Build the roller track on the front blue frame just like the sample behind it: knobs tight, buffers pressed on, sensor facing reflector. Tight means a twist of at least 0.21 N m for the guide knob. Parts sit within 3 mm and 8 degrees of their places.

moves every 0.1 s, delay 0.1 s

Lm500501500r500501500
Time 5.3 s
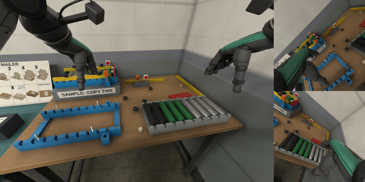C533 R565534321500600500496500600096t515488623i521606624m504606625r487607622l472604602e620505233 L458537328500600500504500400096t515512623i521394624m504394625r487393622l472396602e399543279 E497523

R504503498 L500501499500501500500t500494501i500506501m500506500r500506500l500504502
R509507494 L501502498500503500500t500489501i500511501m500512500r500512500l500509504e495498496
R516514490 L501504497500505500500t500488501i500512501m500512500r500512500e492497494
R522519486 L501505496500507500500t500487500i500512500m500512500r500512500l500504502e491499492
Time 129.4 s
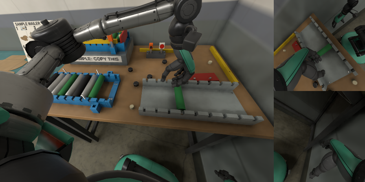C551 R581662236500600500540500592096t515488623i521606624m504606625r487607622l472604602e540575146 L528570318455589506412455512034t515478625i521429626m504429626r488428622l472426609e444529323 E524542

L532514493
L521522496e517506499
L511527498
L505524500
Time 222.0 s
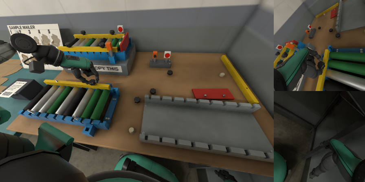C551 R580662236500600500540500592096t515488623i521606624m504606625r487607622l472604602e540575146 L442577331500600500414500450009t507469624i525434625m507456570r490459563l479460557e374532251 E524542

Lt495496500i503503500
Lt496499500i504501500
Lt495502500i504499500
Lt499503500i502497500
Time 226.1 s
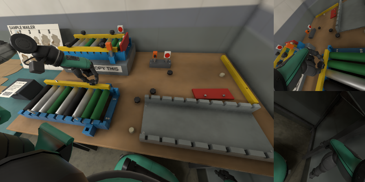C551 R580662236500600500540500592096t515488623i521606624m504606625r487607622l472604602e540575146 L442577331500600500414500450003t500465625i529438625m507456570r490459563l479460557e374532252 E524542

Lt496502500i504498500
Lt499504500i500496500
Lt507508500i494492500
Lt515509500i486491500
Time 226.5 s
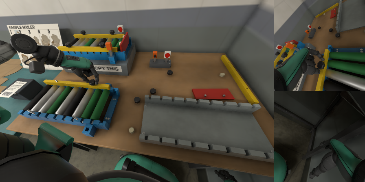C551 R581662236500600500540500592096t515488623i521606624m504606625r487607622l472604602e540575146 L442577331500600500414500450008t497468625i532435625m507456570r490459563l479460557e374532251 E524542

Lt518507500i484493500
Lt512502499i488499499
Lt506495499i495506499
Lt502489498i500512499
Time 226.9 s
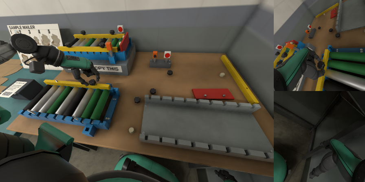C551 R580662236500600500540500592096t515488623i521606624m504606625r487607622l472604602e540575146 L442577331500600500414500450018t516475624i515428625m507456570r490459563l479460557e374532251 E524542

Lt501488498i502512499
Lt498490498i502511498
Lt497490498
Lt495489498i504511497
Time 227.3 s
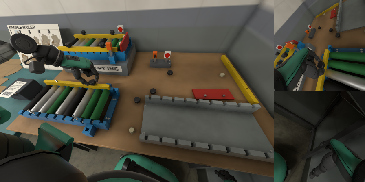C551 R581662236500600500540500592096t515488623i521606624m504606625r487607622l472604602e540575146 L442577331500600500414500450013t516472624i515432625m507456570r490459563l479460557e374532251 E524542

Lt494488497i505511497
Lt494487497i506512497
Lt495486498i505513497
Lt497485498i504513497
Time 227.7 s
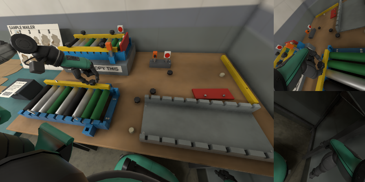C551 R580662236500600500540500592096t515488623i521606624m504606625r487607622l472604602e540575146 L442577331500600500414500450010t508470624i522433625m507456570r490459563l479460557e374532251 E524542

Lt498485498i502513497
Li500513497
Lt496499500i504501500
Lt495502500i505498500
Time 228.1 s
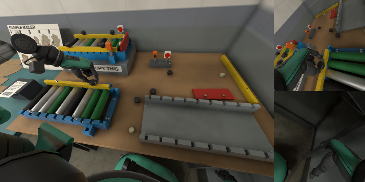C551 R581662236500600500540500592096t515488623i521606624m504606625r487607622l472604602e540575146 L442577331499600500414500450003t500465624i529438625m507456570r490459563l479460557e374532251 E524542

Lt497503500i503496500
Lt503507500i496493500
Lt512509500i488492500
Lt517508500i483493500
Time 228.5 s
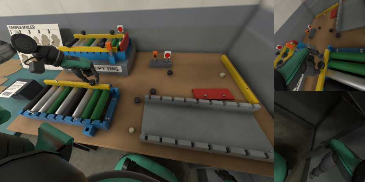C551 R580662236500600500540500592096t515488623i521606624m504606625r487607622l472604602e540575146 L442577331500600500414500450011t499470624i530432625m507456570r490459563l479460557e374532251 E524542

Lt515504500i487497500
Lt509498499i494503499
Lt504491499i499510499
Lt501487498i501513498
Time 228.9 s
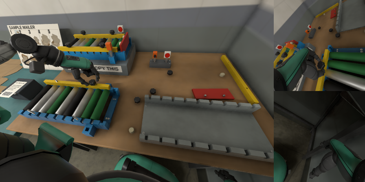C551 R580662236500600500540500592096t515488623i521606624m504606625r487607622l472604602e540575146 L442577331500600500414500450016t516474624i515430625m507456570r490459563l479460557e374532251 E524542

Lt498490498
Lt497490498i502510498
Lt496490498i503510498
Lt495489497i505511497
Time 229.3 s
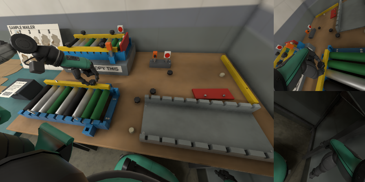C551 R580662236500600500540500592096t515488623i521606624m504606625r487607622l472604602e540575146 L442577331500600500414500450013t515471624i515432625m507456570r490459563l479460557e374532251 E524542

Lt494488497i505512497
Lt495487498i506512497
Lt496486498i505513497
Lt497485498i503513497
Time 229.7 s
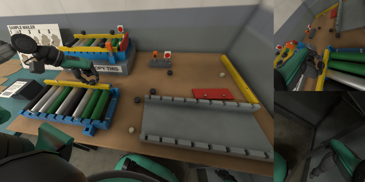C551 R580662236500600500540500592096t515488623i521606624m504606625r487607622l472604602e540575146 L442577331500600500414500450010t507470624i524434625m507456570r490459563l479460557e374532251 E524542

Lt499486498i500513497
Lt495497500i503502500
Lt495500500i505499500
Lt495502500i504498500
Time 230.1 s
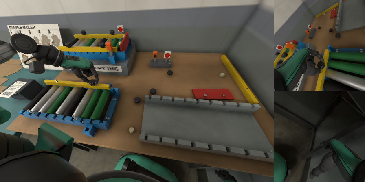C551 R580662236500600500540500592096t515488623i521606624m504606625r487607622l472604602e540575146 L442577331499600500414500450004t499466624i530437625m507456570r490459563l479460557e374532251 E524542

Lt501505500i500495500
Lt509508500i492492500
Lt516509500i484492500
Lt517507500i484495500
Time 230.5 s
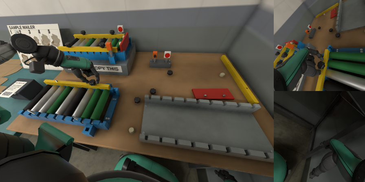C551 R581662236500600500540500592096t515488623i521606624m504606625r487607622l472604602e540575146 L442577331500600500414500450013t503471625i528431625m507456570r490459563l479460557e374532251 E524542

Lt511501499i490501500
Lt505493498i497507499
Lt501488498i500512498
Lt498489498i501512498
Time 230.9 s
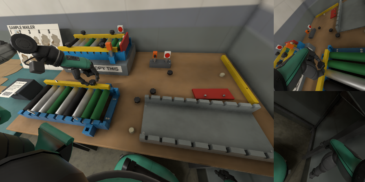C551 R580662236500600500540500592096t515488623i521606624m504606625r487607622l472604602e540575146 L442577331500600500414500450014t516472624i515431625m507456570r490459563l479460557e374532251 E524542

hold
Lt497490498i503510498
Lt496490498i504511497
Lt495488498i506511497
Lt494487498i506512497
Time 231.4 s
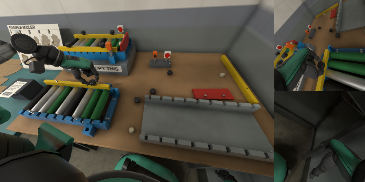C551 R580662236500600500540500592096t515488623i521606624m504606625r487607622l472604602e540575146 L442577331500600500414500450012t514471624i517432625m507456570r490459563l479460557e374532251 E524542

Lt495486498i506513497
Lt496485498i504513497
Li501513497
Lt495496500i503503500
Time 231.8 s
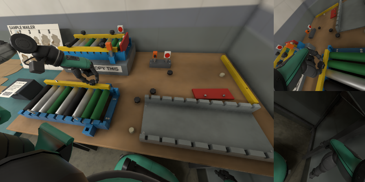C551 R580662236500600500540500592096t515488623i521606624m504606625r487607622l472604602e540575146 L442577331499600500414500450007t504468625i527436625m507456570r490459563l479460557e374532251 E524542

Lt495499500i504501500
Lt495501500i505499500
Lt498503500i501497500
L500500500t505507500i495493500
